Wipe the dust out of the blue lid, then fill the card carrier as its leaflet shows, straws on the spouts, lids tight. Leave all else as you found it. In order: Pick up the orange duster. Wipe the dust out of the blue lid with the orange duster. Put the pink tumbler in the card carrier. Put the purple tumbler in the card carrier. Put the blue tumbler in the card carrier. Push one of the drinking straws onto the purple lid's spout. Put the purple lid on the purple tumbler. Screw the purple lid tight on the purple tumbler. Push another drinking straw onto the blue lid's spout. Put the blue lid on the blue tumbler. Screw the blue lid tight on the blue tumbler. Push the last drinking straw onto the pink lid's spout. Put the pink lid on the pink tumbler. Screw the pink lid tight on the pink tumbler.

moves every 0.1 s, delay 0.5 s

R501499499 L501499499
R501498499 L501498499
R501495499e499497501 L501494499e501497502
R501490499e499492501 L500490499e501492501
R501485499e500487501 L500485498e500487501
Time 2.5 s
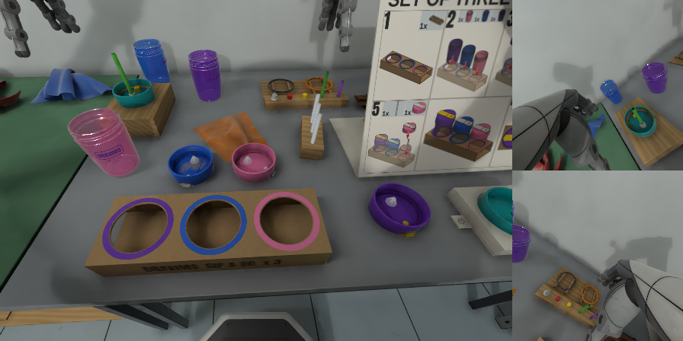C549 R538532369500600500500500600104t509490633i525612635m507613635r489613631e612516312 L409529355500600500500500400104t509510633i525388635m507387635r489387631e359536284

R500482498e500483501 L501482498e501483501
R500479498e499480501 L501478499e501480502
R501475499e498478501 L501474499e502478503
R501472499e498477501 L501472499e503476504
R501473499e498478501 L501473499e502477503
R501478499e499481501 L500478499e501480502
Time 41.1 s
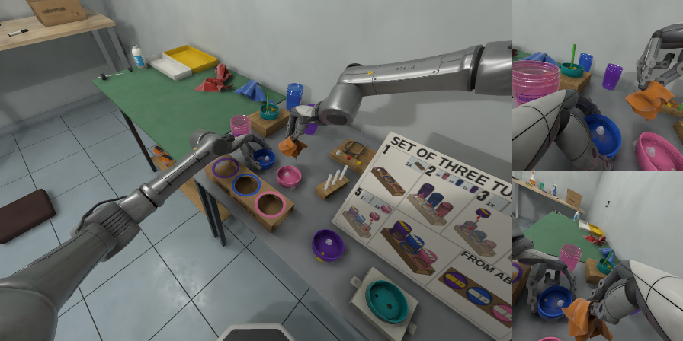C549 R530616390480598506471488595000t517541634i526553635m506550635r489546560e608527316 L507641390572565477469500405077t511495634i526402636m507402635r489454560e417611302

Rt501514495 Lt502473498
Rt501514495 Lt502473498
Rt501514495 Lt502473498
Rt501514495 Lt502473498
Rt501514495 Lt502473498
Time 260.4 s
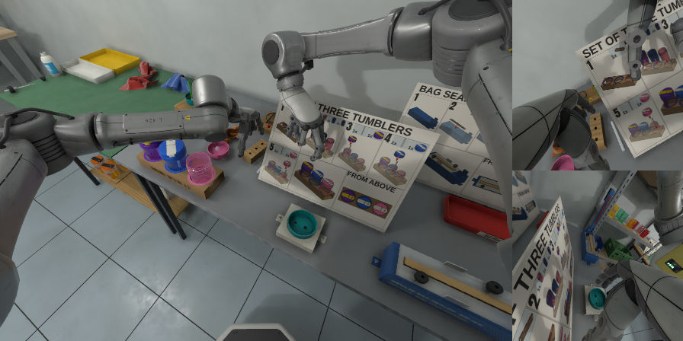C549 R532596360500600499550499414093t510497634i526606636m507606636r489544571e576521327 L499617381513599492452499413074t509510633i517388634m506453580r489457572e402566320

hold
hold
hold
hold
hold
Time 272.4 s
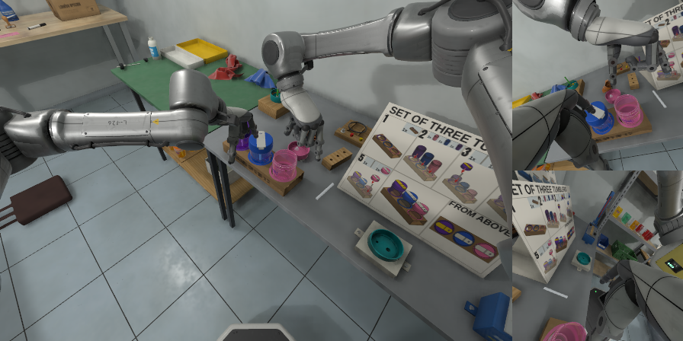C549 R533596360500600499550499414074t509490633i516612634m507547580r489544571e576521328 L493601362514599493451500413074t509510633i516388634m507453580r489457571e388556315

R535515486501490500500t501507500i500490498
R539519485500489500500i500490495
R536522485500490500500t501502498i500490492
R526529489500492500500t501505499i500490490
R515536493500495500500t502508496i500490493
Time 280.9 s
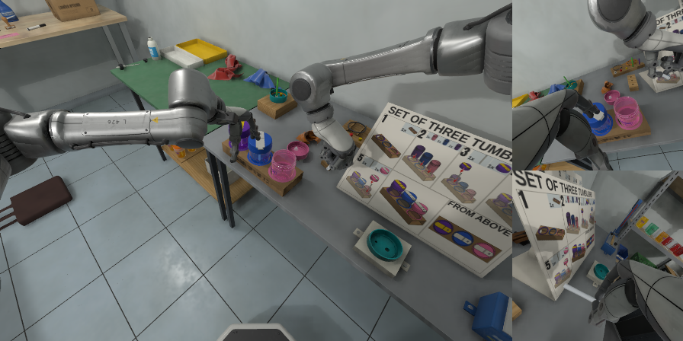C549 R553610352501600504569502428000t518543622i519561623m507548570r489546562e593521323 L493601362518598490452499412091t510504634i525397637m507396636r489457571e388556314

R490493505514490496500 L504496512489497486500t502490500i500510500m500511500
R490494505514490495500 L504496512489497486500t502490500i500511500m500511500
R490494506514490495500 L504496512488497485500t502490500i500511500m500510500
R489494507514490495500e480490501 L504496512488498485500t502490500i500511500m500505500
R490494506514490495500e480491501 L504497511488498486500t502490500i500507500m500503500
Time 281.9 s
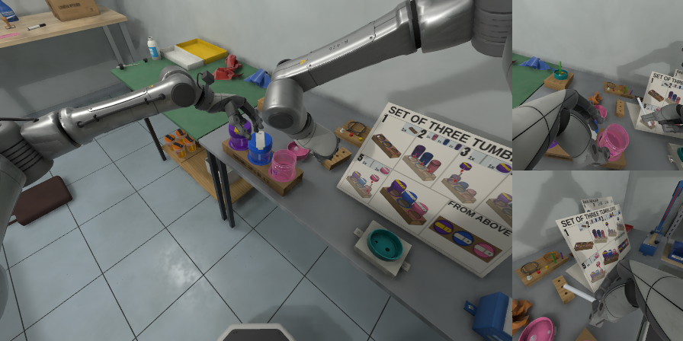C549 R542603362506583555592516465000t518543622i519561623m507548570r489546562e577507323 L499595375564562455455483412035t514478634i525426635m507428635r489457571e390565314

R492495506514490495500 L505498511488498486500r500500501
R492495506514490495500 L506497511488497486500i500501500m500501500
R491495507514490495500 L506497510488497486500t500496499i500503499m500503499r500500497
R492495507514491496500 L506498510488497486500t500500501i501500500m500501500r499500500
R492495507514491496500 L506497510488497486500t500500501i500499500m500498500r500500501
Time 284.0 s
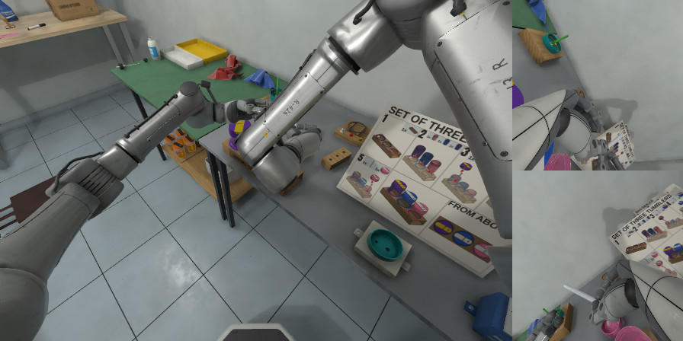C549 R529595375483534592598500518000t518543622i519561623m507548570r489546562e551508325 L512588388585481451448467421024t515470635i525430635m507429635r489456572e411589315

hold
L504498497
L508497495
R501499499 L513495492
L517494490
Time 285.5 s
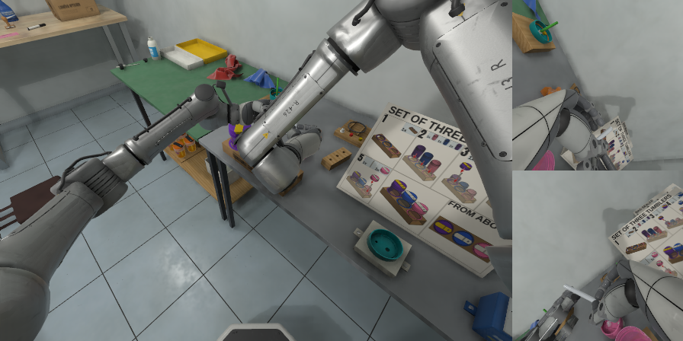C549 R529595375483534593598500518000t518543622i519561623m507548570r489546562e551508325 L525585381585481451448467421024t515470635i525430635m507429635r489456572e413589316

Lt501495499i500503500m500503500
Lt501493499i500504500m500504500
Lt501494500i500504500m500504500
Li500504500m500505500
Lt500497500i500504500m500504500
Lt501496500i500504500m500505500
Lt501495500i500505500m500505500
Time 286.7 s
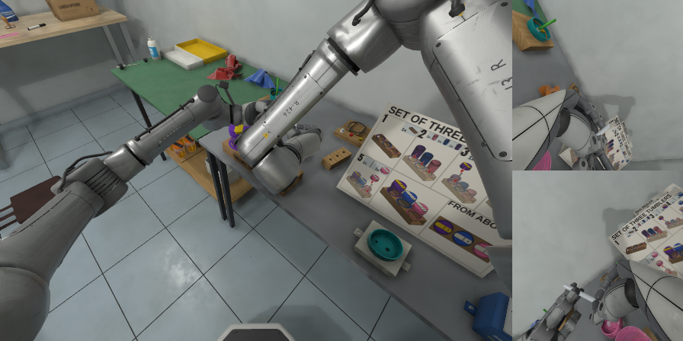C549 R529595375483534593598500518000t518543622i519561623m507548570r489546562e551508325 L526585381585481451448467421008t517461634i525437635m507437635r489457572e413589316

Lt501492498i499503499m500504499r500500497
Lt501493498r500500497
Lt501494498r500500497
Lr500500497
hold
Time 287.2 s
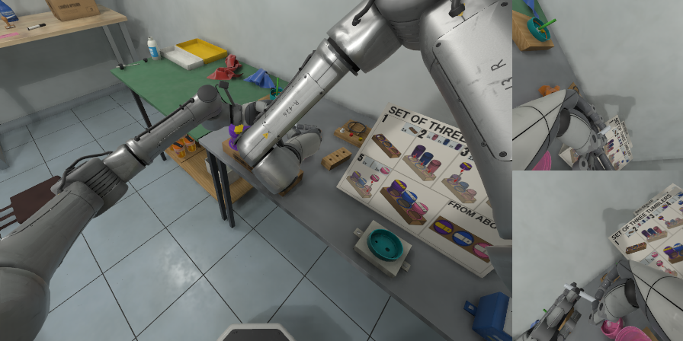C549 R529595375483534593598500518000t518543622i519561623m507548570r489546562e551508325 L526585381585481451448467421005t517460634i526439636m507439635r489456570e413589316

Rt500502499i500498499 Lt501493498r500499498
R500499499500500501500t500501500i500499500
Rt500499500i500501500
Rt500499500
Rt500499500i500501500
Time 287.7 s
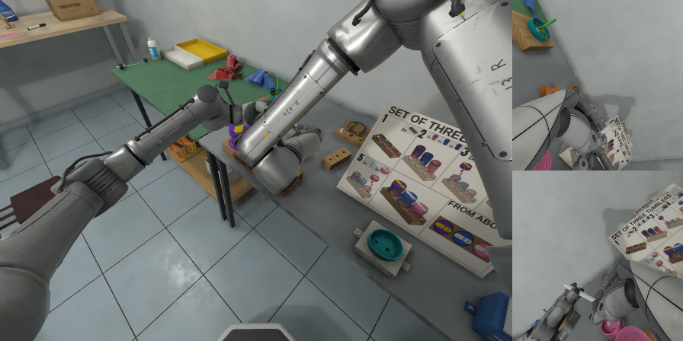C549 R529595375483534593598500518000t518543622i519561623m507548570r489546562e551508325 L526585381585481451448467421005t517460635i525439636m507439636r489456565e413589316

Rt500498500i500502500
R501499499t499495500i499505500m500500501
Rt498490500i499508500m500499505r500499504
Rt498488500i498511500m500499507r500499506
Rt498487500i499511500m499499507r500499506
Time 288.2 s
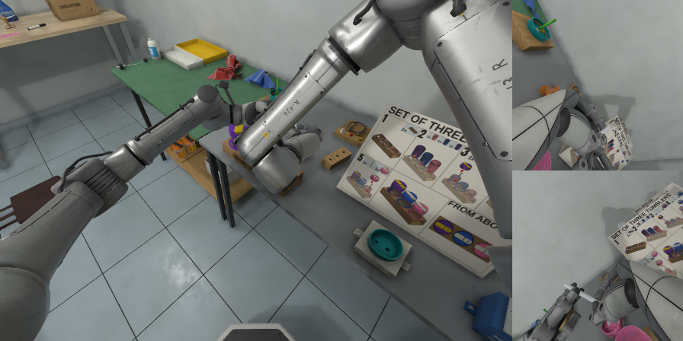C549 R528595375483534593598500518000t518542622i519563623m507548570r489546562e551508325 L526585381585481451448467421005t517460635i525439636m507439636r489455564e413589316

Rt498488500i499511500m499500505r500499505
Rt498488501i499511503m500500503
Rt498489504i499510506m500500502r500499502
Rt497486507i499511509
R501498496t497488509i500507508 L500498499
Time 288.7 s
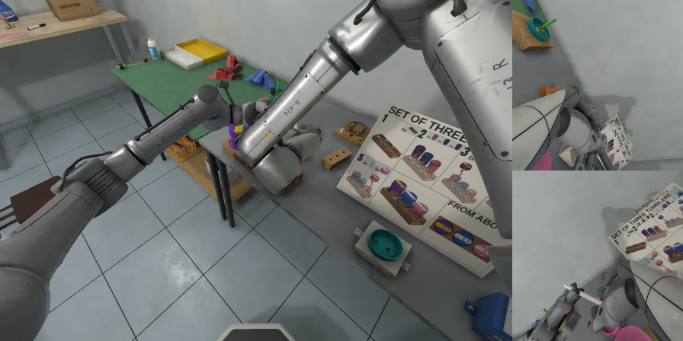C549 R529595375483534593598500518015t516529622i517575623m507547576r489545568e551508325 L526585381585481451448467421005t517460635i525439636m507439636r489455564e413589316

R502497492t497488507i500508505 L499497500
R503494485500500499500t498491504i500510503 L498495502
R504492478t498493501i500511501 L497494503
R505490473t498491500i500512500 L497493504
R506489472i501509499 L496492504
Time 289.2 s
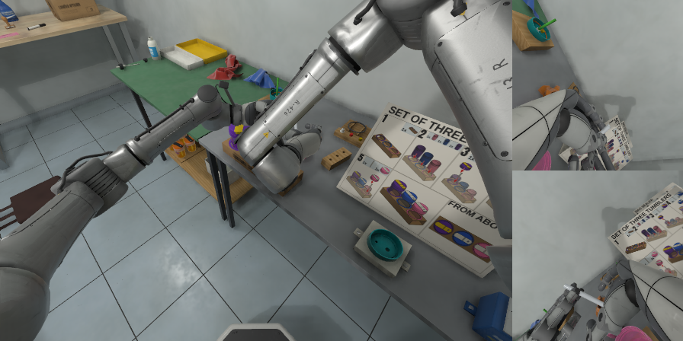C549 R529594374483534593598500518044t512510630i516592633m507547580r489543571e551508325 L526585381585481451448467421005t517460635i525439636m507439636r489455564e413589316

R505491476t499494500i500504500 L497493504
R504493483 L497495503
R502496489
R501498495
hold
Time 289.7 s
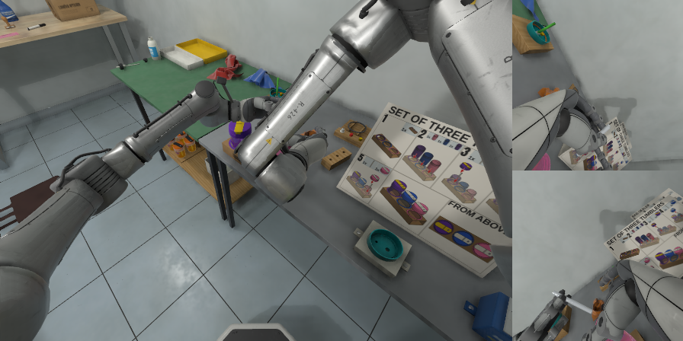C549 R531590363483534592598500519067t510496634i516610635m507547580r489543571e552504324 L524582383585481451448467421005t517460635i525439636m507439636r489455564e413588317

hold
Ri501500500m500500501
Rt500499499i503501500m499501512 L500498499
Rt500498499i506502500m499510534
Rt500497499i507503500m499540550
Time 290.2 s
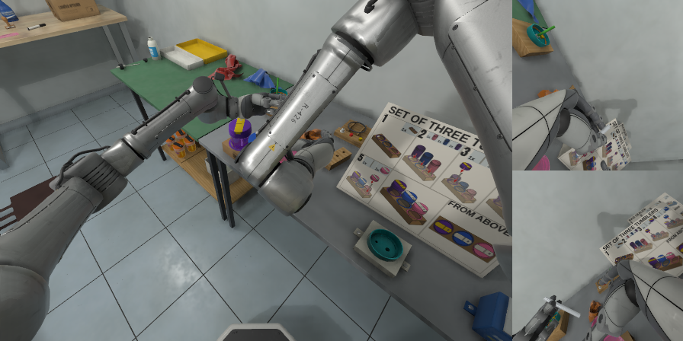C549 R532589358483534592598500518069t509493634i516610635m507547580r489543571e551503323 L523581384585481451448467421005t517460635i525439636m507439636r489455564e413587317

Ri507502500m501556542
Rm501548519
Rm501528502
Rm501515499
hold
B500501500
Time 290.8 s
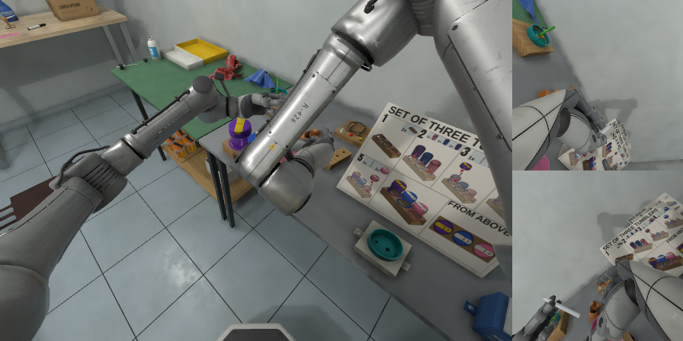C549 R532589359483534592598500518091t509490633i524613635m506581632r489543571e551503323 L523581384585481451448467421005t517460635i525439636m507439636r489455564e413587317

B502505497
B505513490
B509523483
B512531477
B516539471
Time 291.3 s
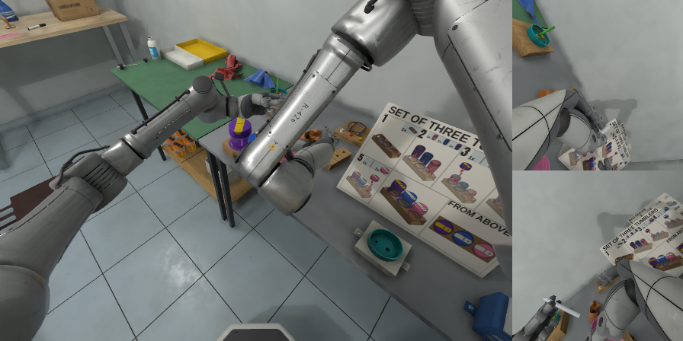C549 R532589358483534592598500518104t509490633i526613635m507613635r489543571e551503323 L523581384585481451448467421005t517460635i525439636m507439636r489455564e413587317

B519546465
B521552460
B523557457
B526562454
B527564451
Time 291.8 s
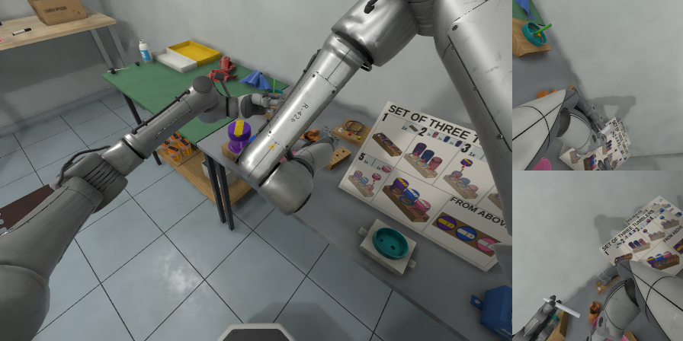C549 R531589359483534592598500518104t509490633i526613635m507613635r489543571e552503324 L523581385585481451448467421005t517460635i525439636m507439636r489455564e414587316

B528566450
B528566450
L501499498 B527565451
B526562453
B525559455
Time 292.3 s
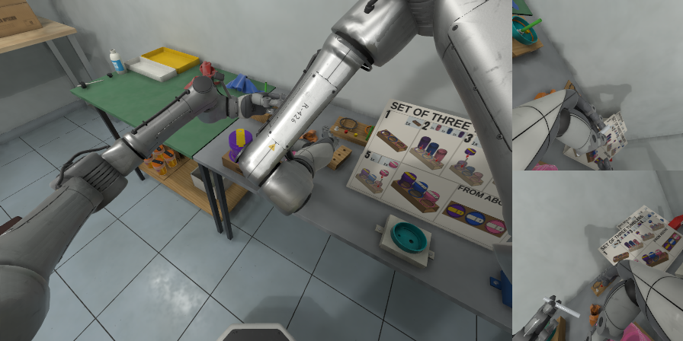C549 R532589359483534592598500518104t509490633i526613635m507613635r489543571e552503324 L523581385585481451448467421005t517460635i525439636m507439636r489455564e414587318

B523555458
B520549463
B517542469
B514534474
B510526480
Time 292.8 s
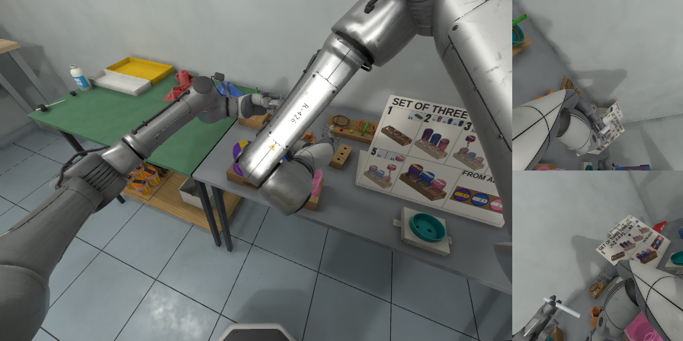C549 R532589359483534592598499518104t509490633i526613635m507613635r489543571e553503323 L523581384585481451448467421005t517460635i525439636m507439636r489455564e415587315

B506517487
B503508494
hold
hold
hold
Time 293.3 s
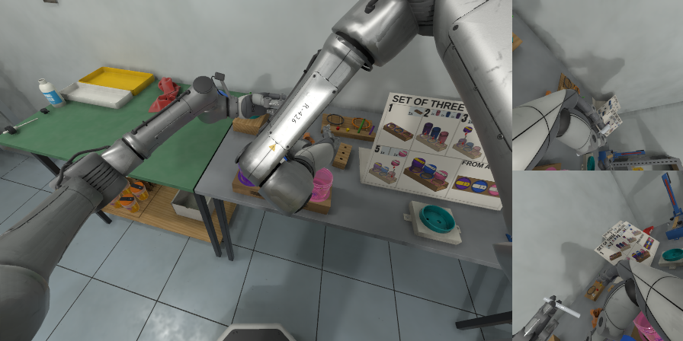C549 R532589358483534592598499518104t509490633i526613635m507613635r489543571e552503323 L524581384585481451448467421005t517460635i525439636m507439636r489455564e414587317

hold
R503500500498498498500t500503501i500499500m500498500 L501500499501500500500
R508501500496496496500t500504501m500499500 L503502499502500501500
R515502501493493494500t500508502i499497501m500496501r500500499 L506504500504500501500
R520503502491491492500t500501500i500498500m500498500r500500501 L508505501505500501500
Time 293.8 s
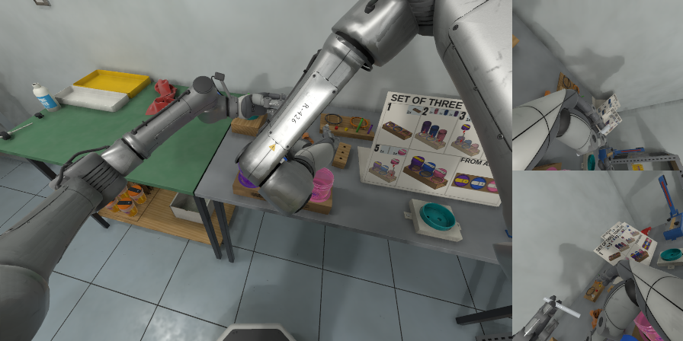C549 R531589358483534592598500518104t509490633i526613635m507613635r489543571e551503324 L523581384585481451448467421005t517460635i525439636m507439636r489455564e413587317

R522503503490489491500 L509506502505500502500
R522503503489489490500i500499500r500500501 L509506502505500502500
R521503503489489490500 L508506501506499502500
R520503503489489490500i500503499e528485489 L507506501506499502500
R520503502489489489500e537488489 L508506501506500502500
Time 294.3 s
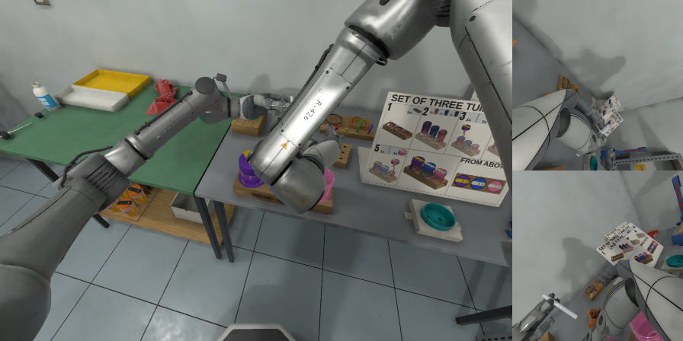C549 R537590359478544587596493528098t510496634i526610636m507610636r489543571e557499322 L525583385585484450448470420005t517460635i525439636m507439636r489455564e416588317

R521503503489489489500e541491487 L508506501505500502500
R522504503489489490500e541492485 L508506502505500502500
R521504503489489490500i500503499e539493484 L508506501506500501500
R520503503489489490500e537494483 L508505501506499501500
R519503503489488490500e534495482 L507506501505499502500
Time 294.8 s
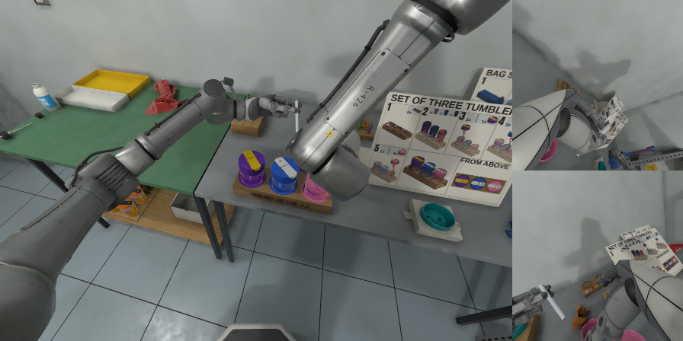C549 R546593361472562573587485547098t509493634i525605637m507610635r489543572e567491317 L529587386586492449449476417005t517460635i525439636m507439636r489455564e419588318

R519503504489488490500i500503499e529495483 L507506501505500502500
R519504504489489490500e524496485 L507507501506500502500
R520504504489489490500e520496486 L507506502506500502500
R519504504489489490500i501503499e515497488 L507506502505500501500
R519503504489489490500e510497491 L507505501505500501500
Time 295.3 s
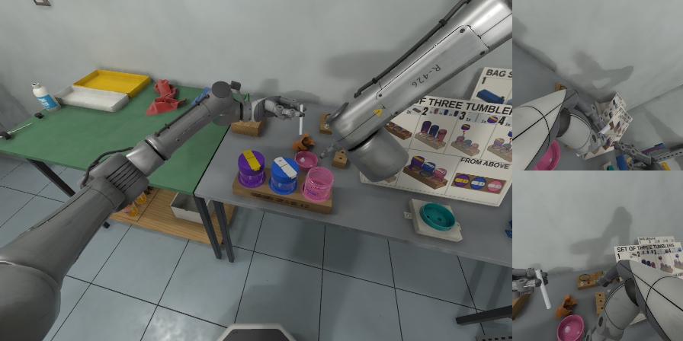C549 R558597362472582550570482569097t509493634i525603637m507610635r489543572e591486307 L533591388586500449450484415005t517460635i525439636m507439636r489455564e425589319

R518504503489489490500e506497494 L506506501506499502500
R518504503489489490500e506500496 L507506500506499502500
R518504503490489490500e510505496 L507507500505500502500
R518505504490488490500e513509498 L507506501505500502500
R517507504490489490500e512512501 L507508501506500501500
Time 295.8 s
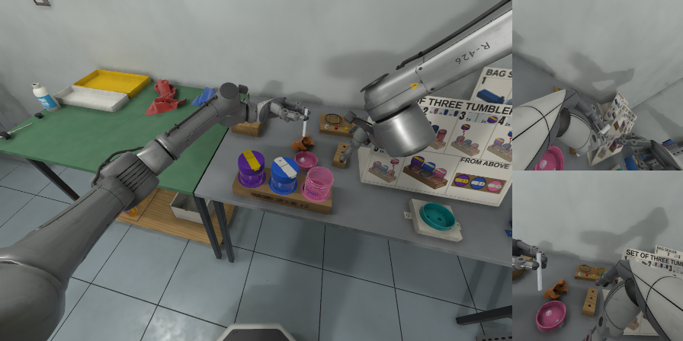C549 R569600364481594527551486585096t509493634i525601638m507610635r489543572e601484299 L537595389586507449450491414005t517460635i525439636m507439636r489455564e430589320

R511512505492491492500e508516507 L505515501505500501500
R503519504494494495500e505521513 L502524500503500501500t501494499m499504498r500499500
R496526504497497497500e508530517 L500532499
R491530504499499499500e511537518 L499537499
R492526503e511535514 L500532498
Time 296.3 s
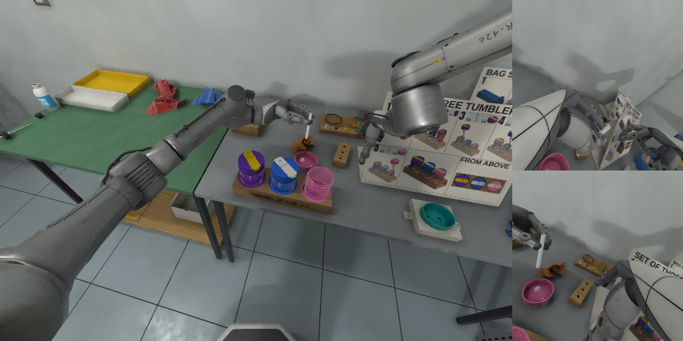C549 R579604366495600506531496595096t509493634i525600638m507610635r489543572e607486297 L541600390586515451450498413005t517460635i525439636m507439636r489455564e435590320

R495517502e509526508 L500521498
R497507500e506516504 L499509497
Re501507503 L498501497
R498499498
hold
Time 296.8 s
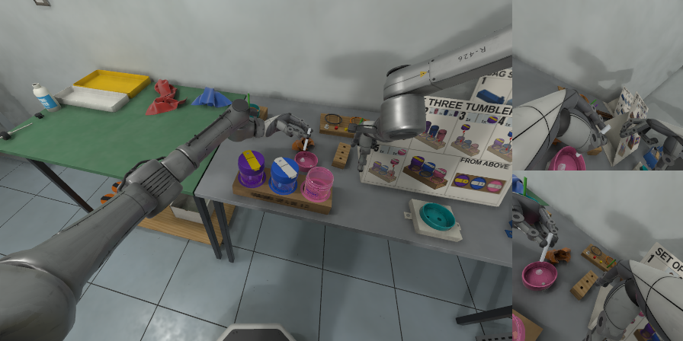C549 R578617368500600499525501597096t509493634i525600638m507610635r489543572e612500303 L542617391585517451450500413005t517460635i525440636m506440635r489455564e444594318

hold
R499499499
hold
L498497498
hold
